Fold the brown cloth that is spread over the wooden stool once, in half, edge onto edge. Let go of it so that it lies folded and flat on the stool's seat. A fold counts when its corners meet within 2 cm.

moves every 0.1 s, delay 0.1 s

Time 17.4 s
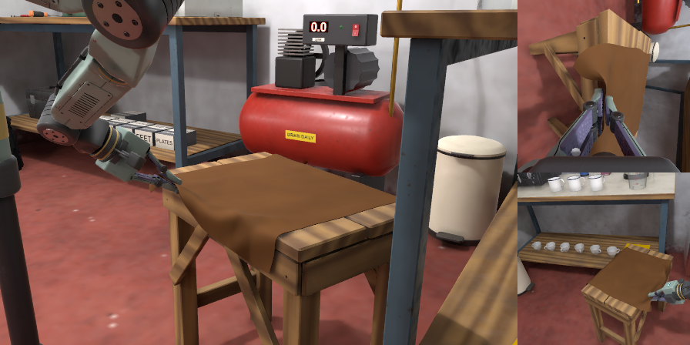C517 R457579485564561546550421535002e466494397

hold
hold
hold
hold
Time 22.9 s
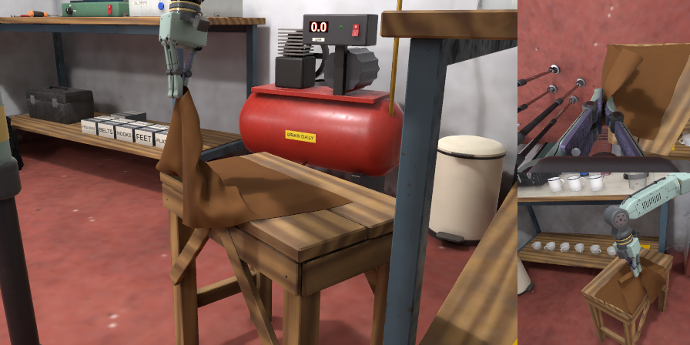C517 R465536507494598479581517557002e469460432

R541530530504500494500
R535538525503500496500
R529540521502500497500
R522541516e492522521
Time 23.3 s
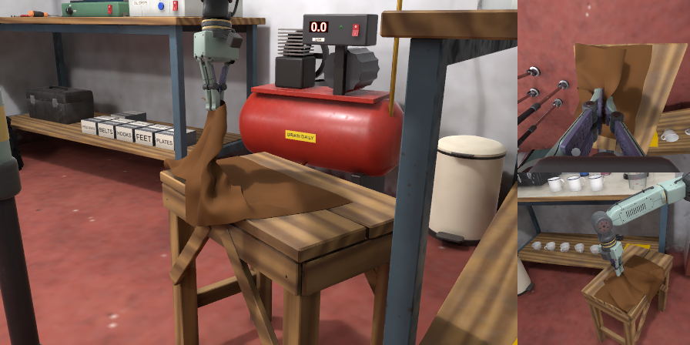C517 R481548518499598483582511557002e467470443

R518539511
R514534505
R510531502
R506523501
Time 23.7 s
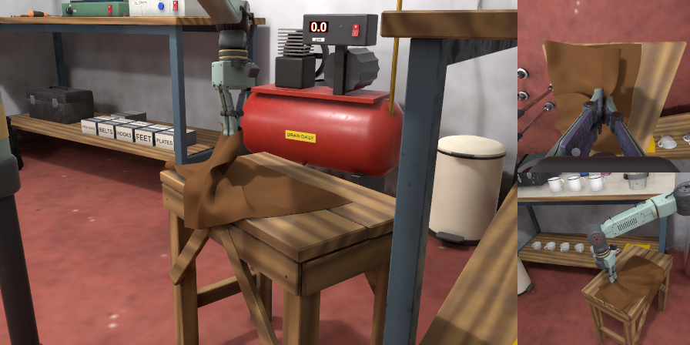C517 R488563522500599483582510557002e464478450

R504515501
R503508500501500499500
hold
hold
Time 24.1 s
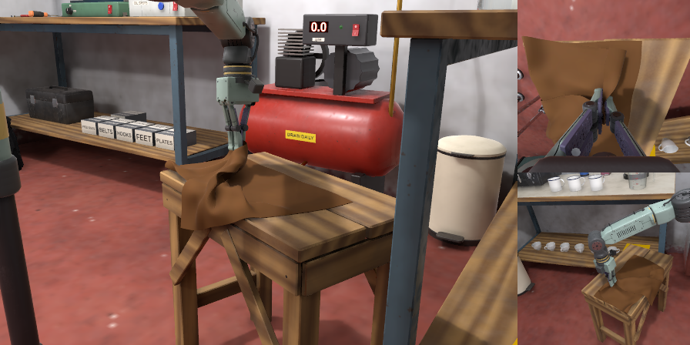C517 R489569523501599484582509557002e463481450

hold
hold
hold
hold
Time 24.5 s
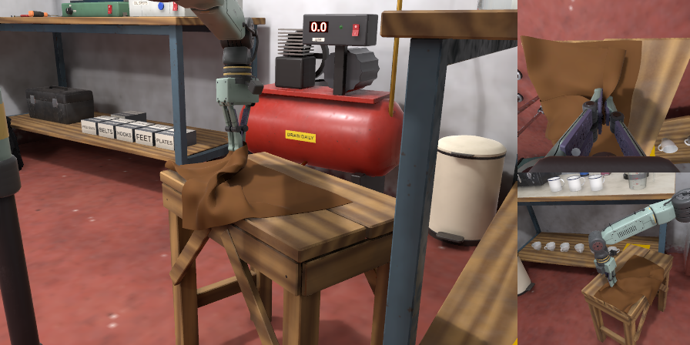C517 R489569523501599484582509557002e463481450

hold
R498493499
R495485497
R490474494e507480487
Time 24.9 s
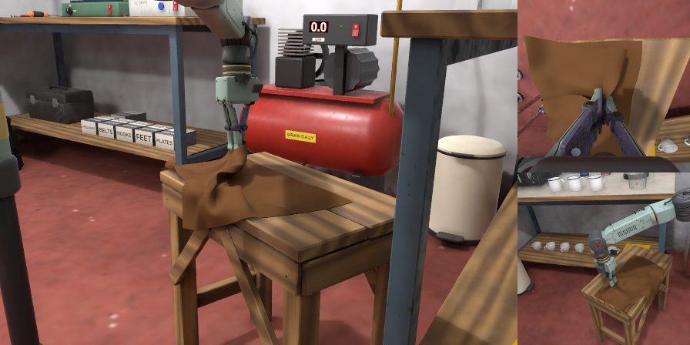C517 R489566522501599484582508557002e464479449

R486466491
R481460487499500501500
R477460484
R473462481498500502500e506473478
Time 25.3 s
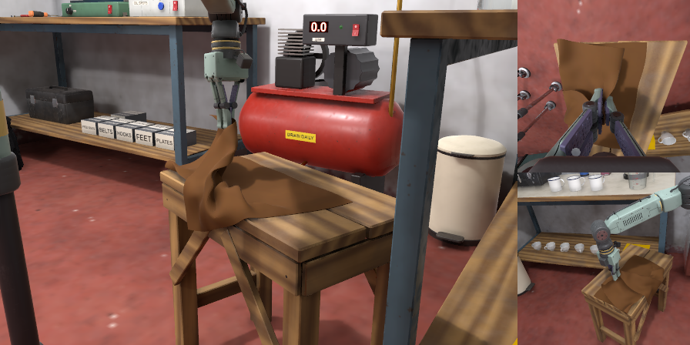C517 R481551517501599484581509557002e468469440

R469465479498500503500
R466471476498500503500
R465476475498500504500
R465485474497500504500e503489480
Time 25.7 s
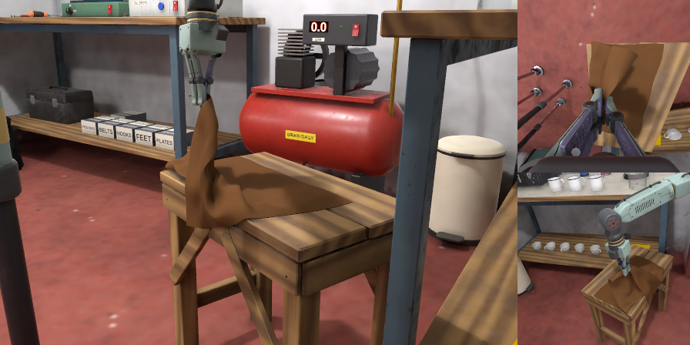C517 R468538508498598482581512557002e469460430

R466491477497500504500e502492485
R474496482e501494489
R482498487498500502500
R491499494
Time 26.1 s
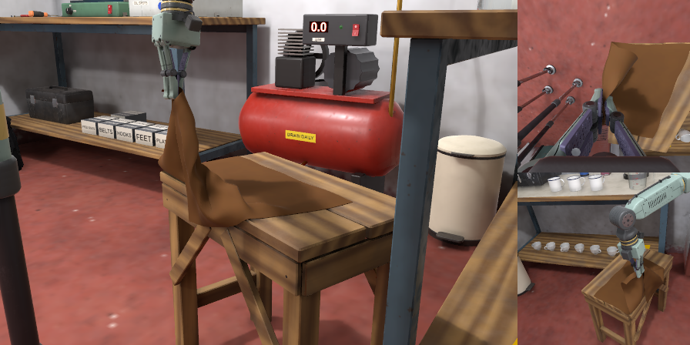C517 R457536500495598480581516557002e470457425

hold
hold
hold
hold
